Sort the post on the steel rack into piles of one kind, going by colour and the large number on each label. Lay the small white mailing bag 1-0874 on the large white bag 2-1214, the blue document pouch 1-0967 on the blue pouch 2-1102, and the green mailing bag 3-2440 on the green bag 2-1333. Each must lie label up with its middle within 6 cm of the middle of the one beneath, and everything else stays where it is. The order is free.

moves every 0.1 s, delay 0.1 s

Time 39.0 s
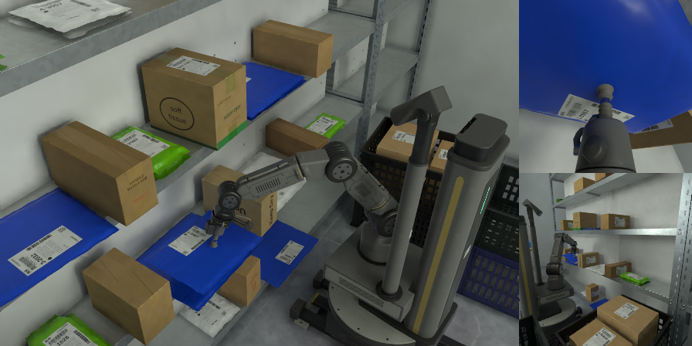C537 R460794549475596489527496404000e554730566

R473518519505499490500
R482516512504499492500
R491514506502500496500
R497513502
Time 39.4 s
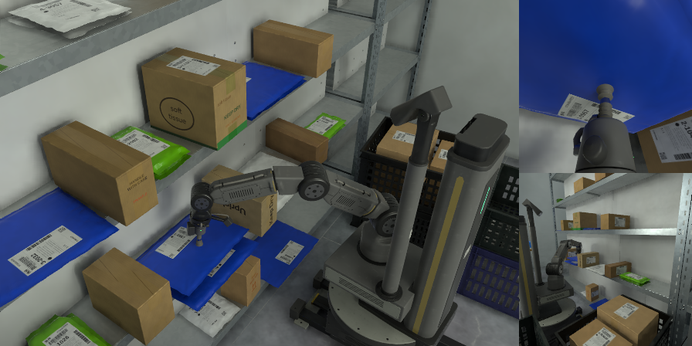C537 R450802556490599496527498404000e541746567

R499507500
hold
hold
hold
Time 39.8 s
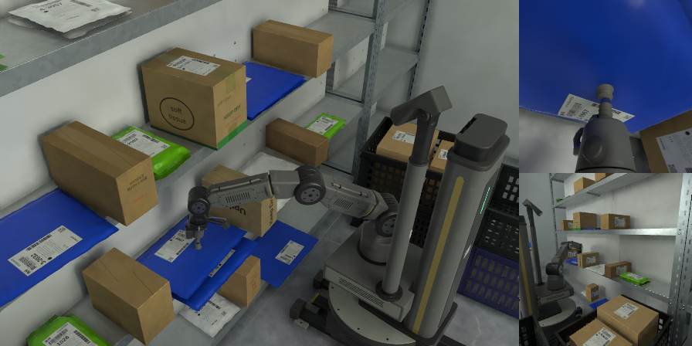C537 R450805557490599496527499404000e541747567

hold
R500501500
R500504500
R500505500
R500504500
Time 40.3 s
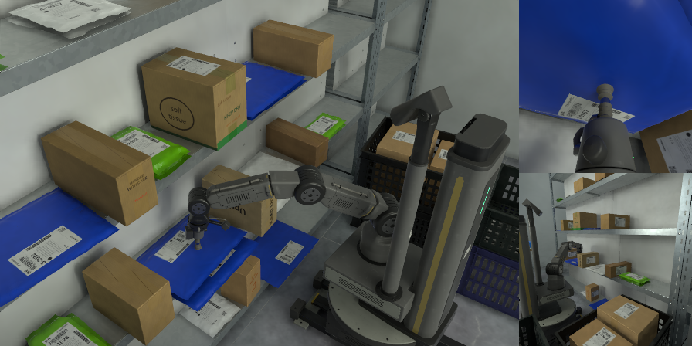C537 R450807557490599496527498404000e541747567

R500503500
R500502500
R500502500
R501502500500500499500
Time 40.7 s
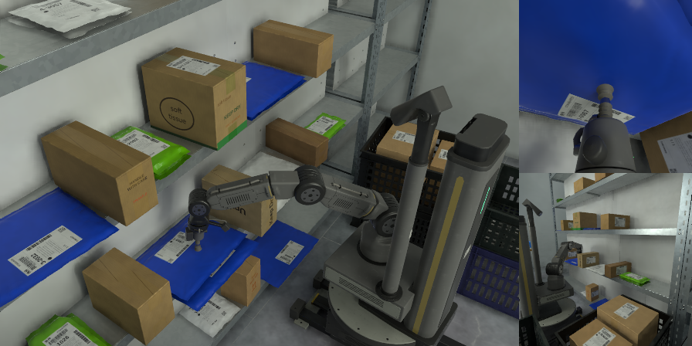C537 R449808557489599495527498404000e541747567

hold
R500501500
R500502500
R500502500
R500499500
hold
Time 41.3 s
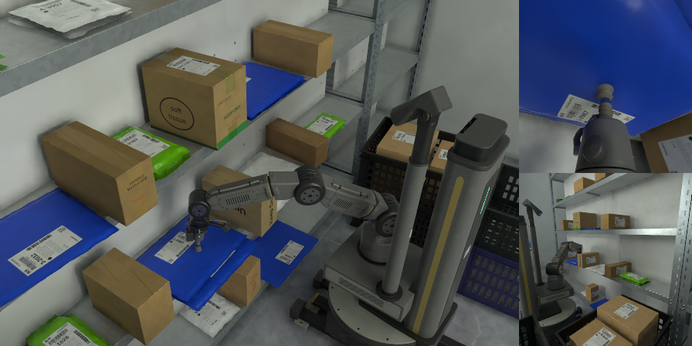C537 R450808557490599496527499404000e541747567

hold
R500500500
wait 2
R500501500500500500530
hold
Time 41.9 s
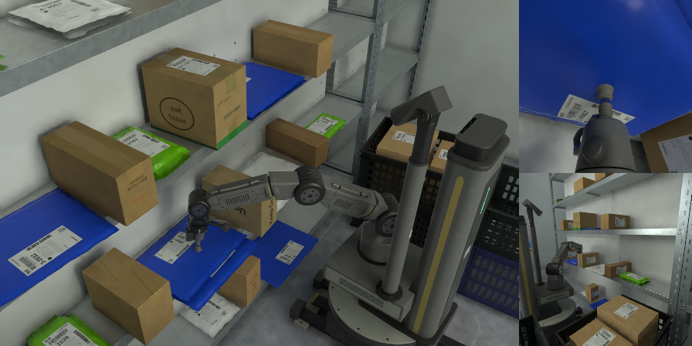C537 R450808557490599496527499404000e541747567

R500500500
hold
hold
hold
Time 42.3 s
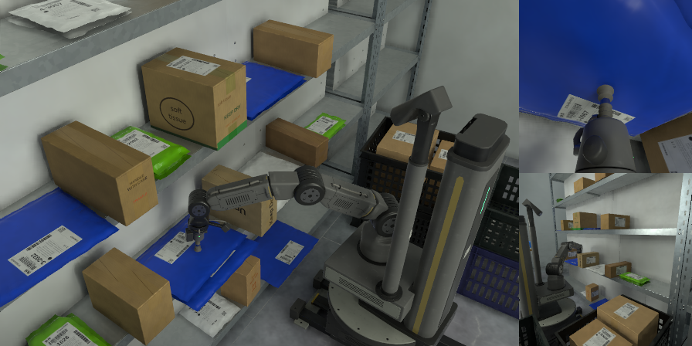C537 R450808557490599496527498404040e541747567

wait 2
R500498500
R500491500
R501483499500500501500
R503479496498500505500
R508478492496501510500
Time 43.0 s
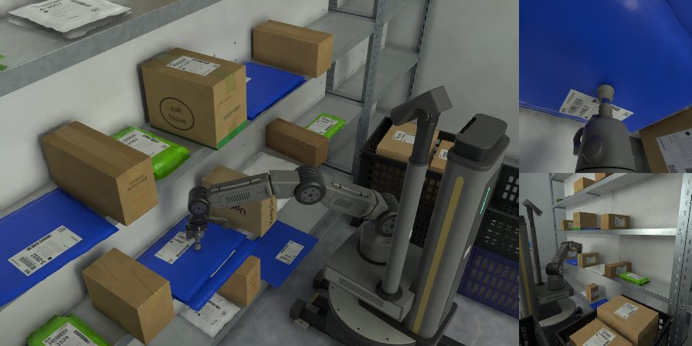C537 R450803556488599495527498404040e543743567

R515481486494501514500
R522486480494500515500
R530491474493500515500
R536495469493500514500
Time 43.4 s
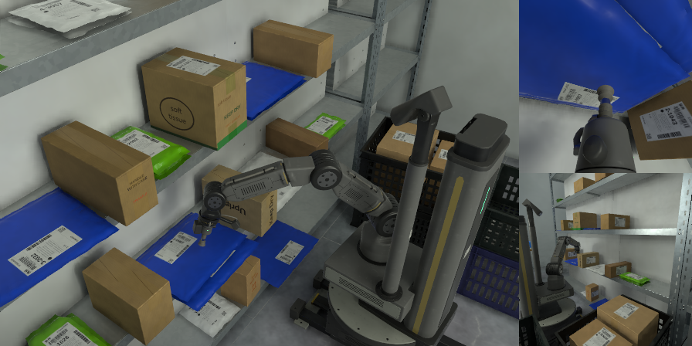C537 R457796549468594487527496404040e560725567

R539500468493500512500
R540506467492500510500
R540512468493500507500
R538519470493500505500
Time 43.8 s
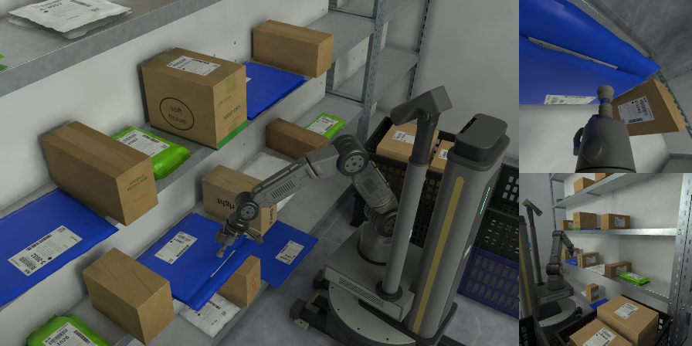C537 R475797535452585477528490404040e575716567

R534528473494500503500
R528536478495502501500
R517544484496503500500
R507550491498504499500
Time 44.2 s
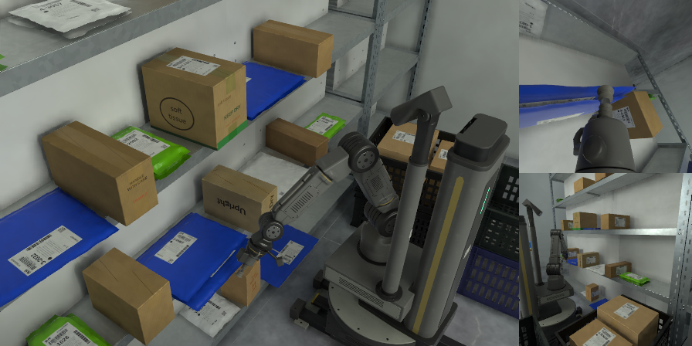C537 R488810523448580471527483405040e574716565

R500553498499505499500
R496553501499505499500
R493552505500506499500
R491551507501507500500
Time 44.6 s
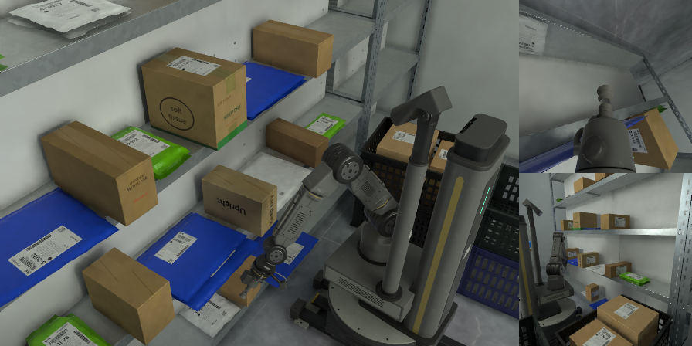C537 R487834523447581474519481404040e560727561

R489551508501507500500
R488551510501507500500
R486549512502508501500e472538494
R485548514502508501500e475539492
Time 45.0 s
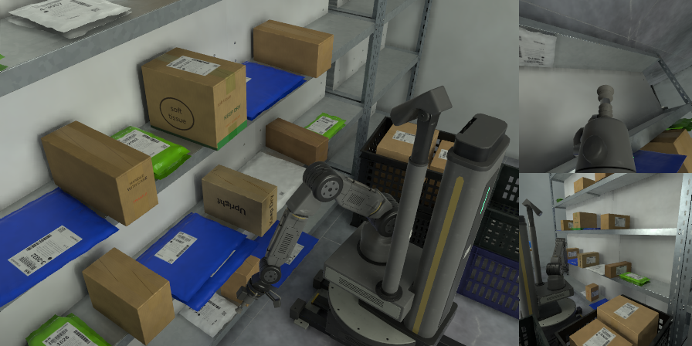C537 R482856527445581481508483402040e547743556

R485548516503508500500e479540488
R485547518503509500500e483541487
R485546521504510499500e486542487
R484545522504510499500e490542485
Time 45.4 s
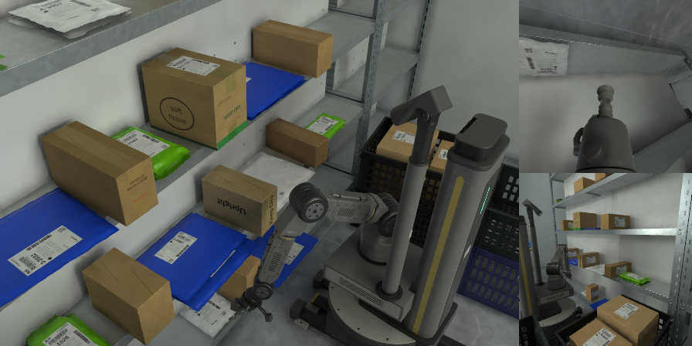C537 R476878534443582493495488401040e538761551

R484543524504510498500
R485541527504510497500
R485539531504510497500
R485538534503509496500
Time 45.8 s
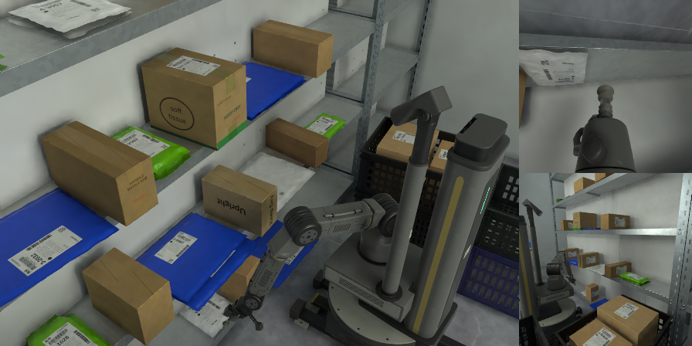C537 R469897546446584506480494402040e536780545

R486535537502509493500
R487532540500509491500
R488529541498509489500
R490526542497509487500
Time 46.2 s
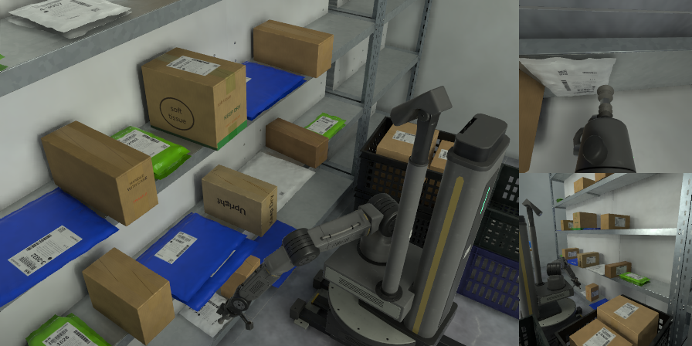C537 R463912563458590514466499406040e536801547

R493519538495507485500
R495512532493506485500
R497509525493505488500
R499509517494503492500
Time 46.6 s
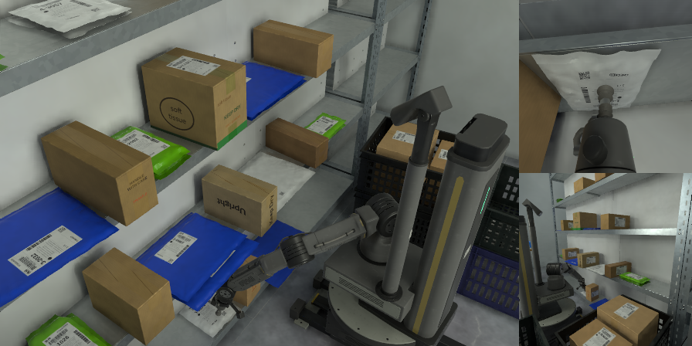C537 R460919578480597510456500410040e534814562

R499509509496501496500
R500509503
R500506500
R500502500
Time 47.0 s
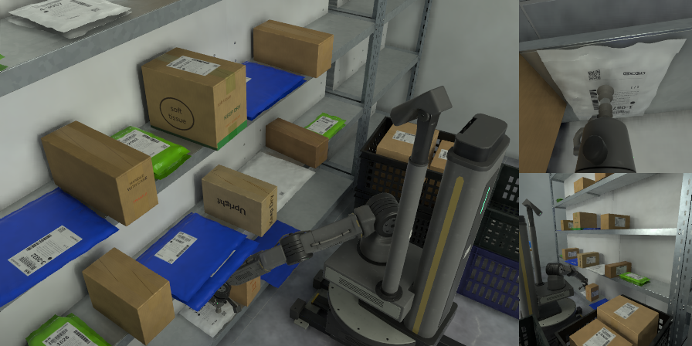C537 R460923582485599505454498411040e535821569

hold
hold
R500501500500500500460
R500502500
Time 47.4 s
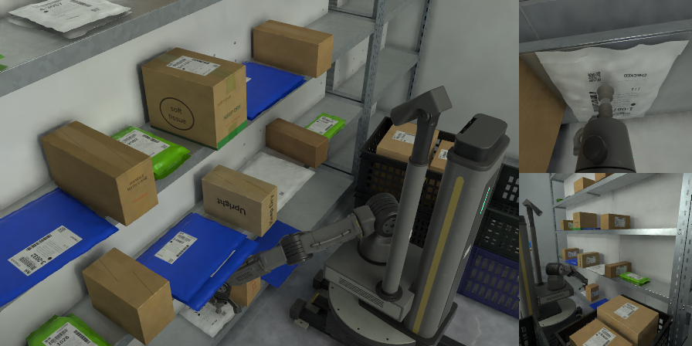C537 R460923582485599505454498411040e535821569

R500504500
R500505500
R500505500
R500503500
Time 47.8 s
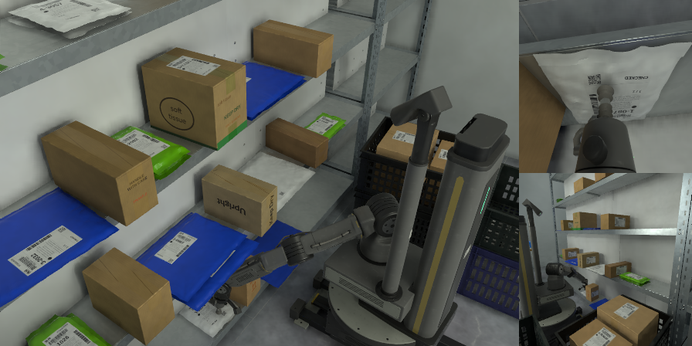C537 R460925582485599505454498411000e536824570

R500502500
R500501500
R500502500
hold
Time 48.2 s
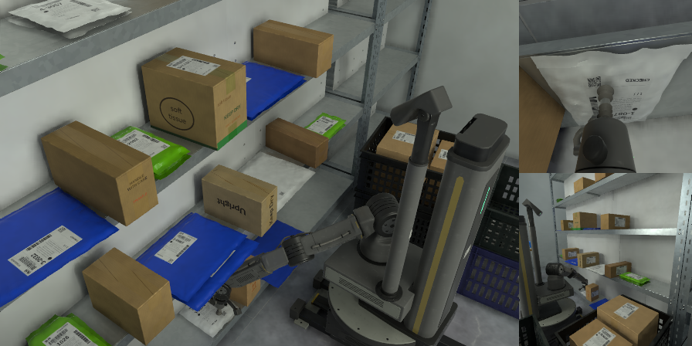C537 R460926582485599505454498411000e537825571

R500502500
R500500500
hold
hold
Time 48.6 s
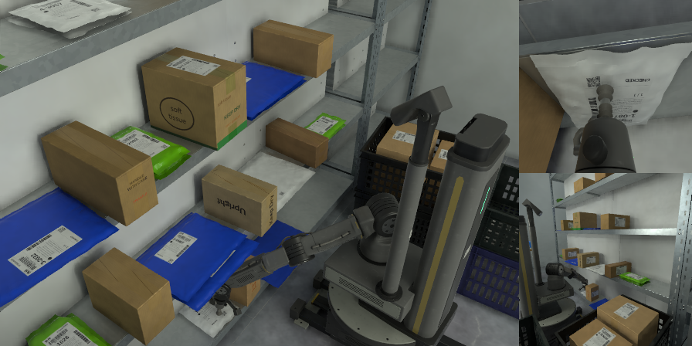C537 R460926582485599505454498411000e537825571

hold
hold
hold
R500495501
R500488501
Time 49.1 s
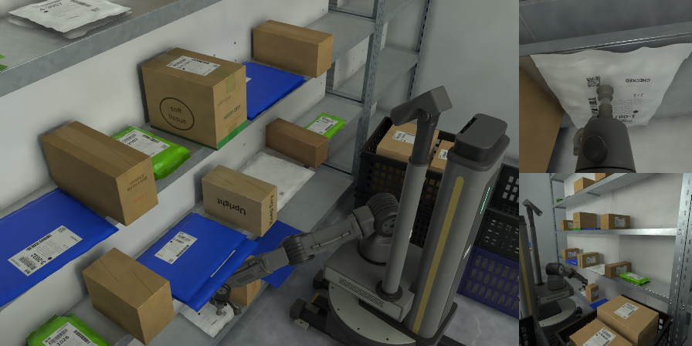C537 R460926582486599505454498411000e536823570

R499483498503499502500
R501482494507498505500
R503485489510495508500
R504488484511493510500
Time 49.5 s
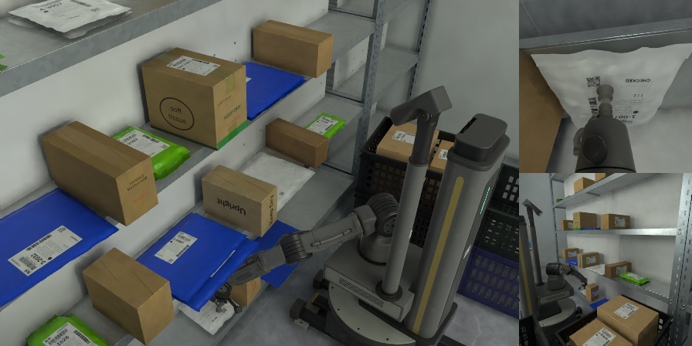C537 R460919580480597511456501410000e534811559

R508485477510491511500
R512478471508490512500
R516473466506489512500
R520471463503488510500
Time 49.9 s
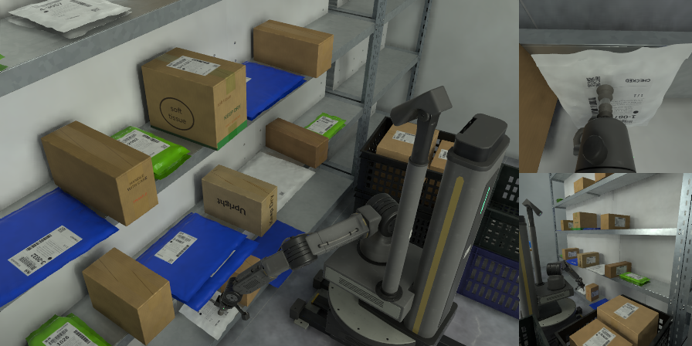C537 R464911569461590520469507405000e537796543

R522469463501487507500
R523468465499487505500
R523466468497488504500
R523464469496488503500
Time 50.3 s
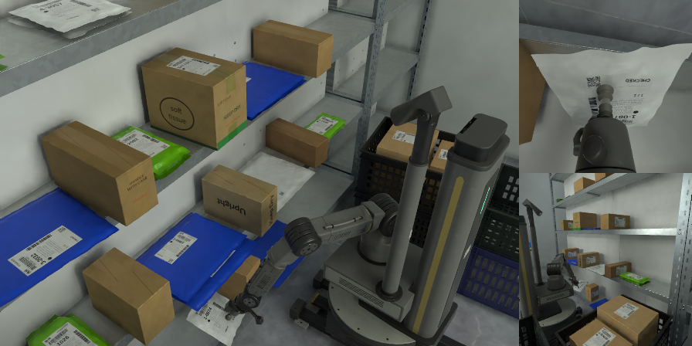C537 R474897553449585512487506401000e537773546

R525463471495487502500
R526463474495487501500
R526463476495488500500
R527463477496489499500
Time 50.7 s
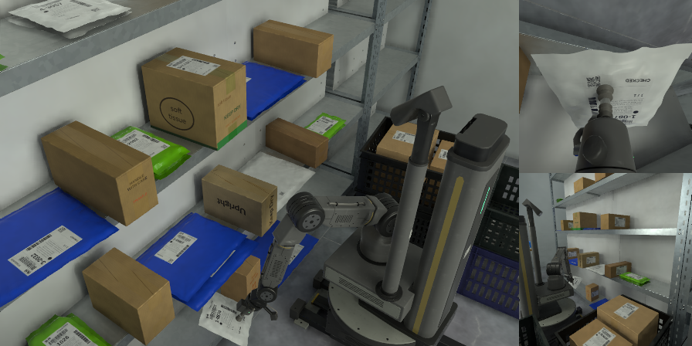C537 R485880540445584495507499400000e541755553

R528462478496489499500
R528462479496489498500
R529462481497489498500
R529461481498490498500
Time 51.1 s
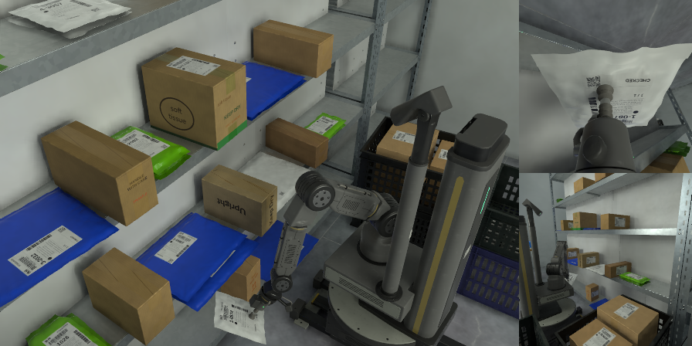C537 R498863530449584482524493403000e549738558

R529461483498490498500
R529460484498490497500
R529459486499491497500
R528457489500492497500
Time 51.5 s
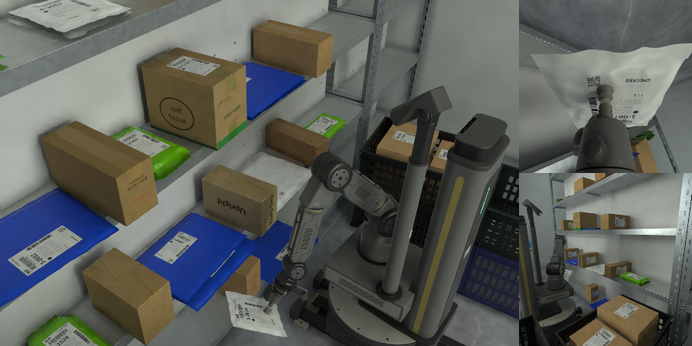C537 R511846522455585472538490408000e564723562

R526455492500492497500
R524454495501493497500
R519452501502495498500
R514451507502497499500
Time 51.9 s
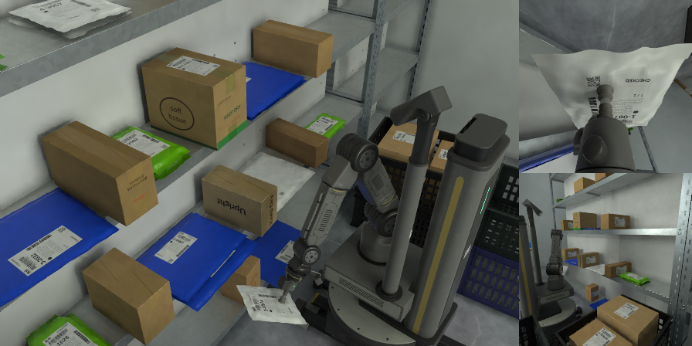C537 R523826519461587468548489413000e585711568

R509451514502499500500
R504451521502502501500
R500452525502504502500
R497454528503505503500
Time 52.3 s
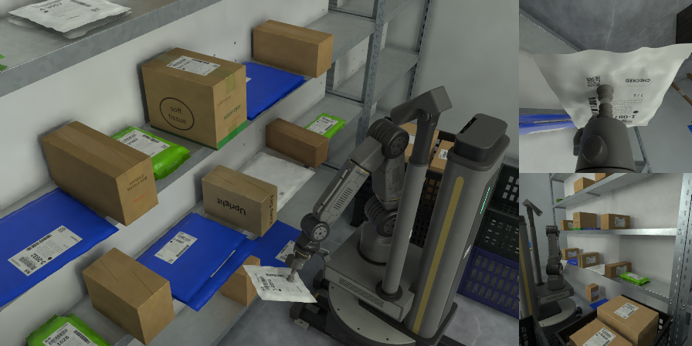C537 R527804526460587471549493413000e608706575

R495456531503506503500
R495457533503506503500
R494459536503507502500
R493461537503508502500
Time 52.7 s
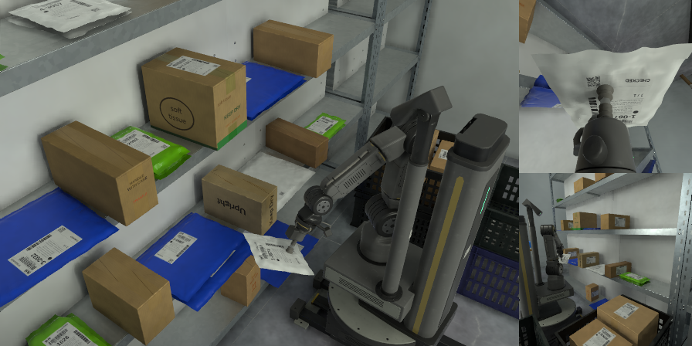C537 R525785540454586478542499409000e624707579

R493463539503508502500
R493465541503509502500
R493469543503509501500
R493473546503510501500
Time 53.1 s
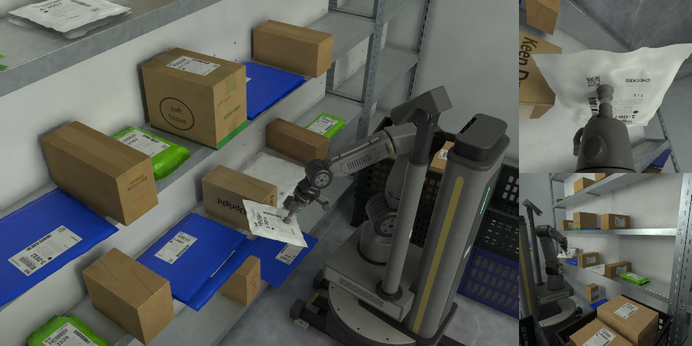C537 R523770557450586488531504405000e632708579

R494478548503510500500
R495482549503510500500
R497484550503511500500
R500486551503511500500
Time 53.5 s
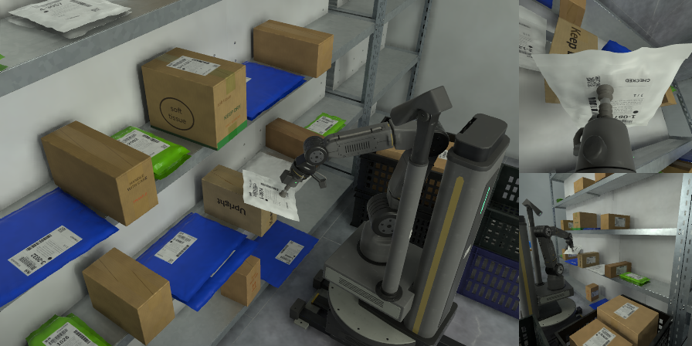C537 R521761579449586499516508402000e633709578

R502490552502511500500
R502493553502511500500
R503496552502511500500
R505499552501511499500
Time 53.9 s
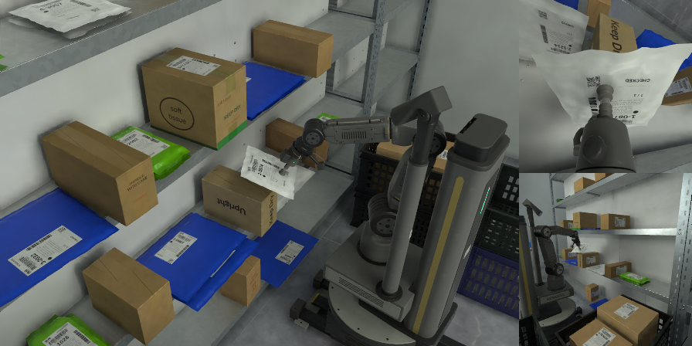C537 R522756602450586510500511401000e631708577

R505505552500511498500
R504511552500511497500
R502518549499511496500
R501525545498510496500
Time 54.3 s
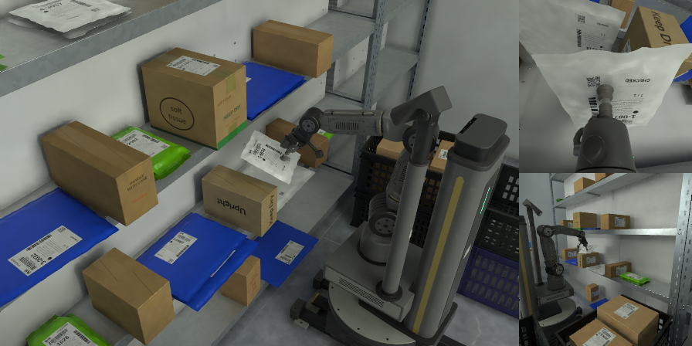C537 R524760625456588517484511402000e622707579

R499532540497509494500
R497537536496509493500
R496541532495508492500
R497544529494508491500
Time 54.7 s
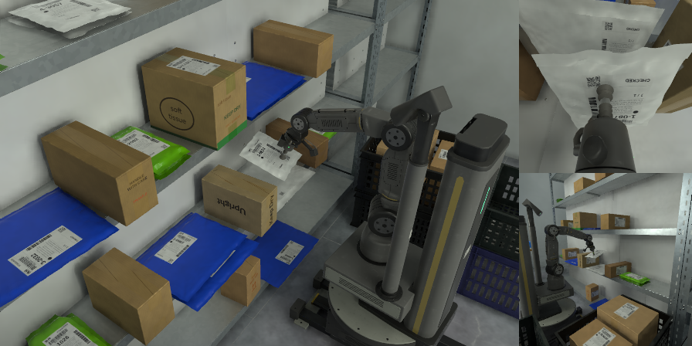C537 R523775642468593517471507405000e605706584

R497546525493507490500
R496546521492506490500
R497540516492506491500
R498534511493505493500
